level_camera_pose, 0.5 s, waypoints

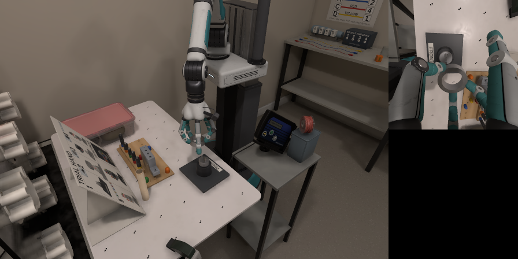R -10 567 702, -1 98 -20, -97 4 23, 51, tips 0 -35 146, 94 -30 144, 19 26 146, -20 27 146, -94 -30 144. Base. Camera 743, -2 60 80, 100 3 0
R497642425499598480403504523051t500500500i500500500m500500500r500500500l500500500 B500500500

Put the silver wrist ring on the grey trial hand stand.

R504652422502600492401504515037t500515494i501500500m490489495r508489495
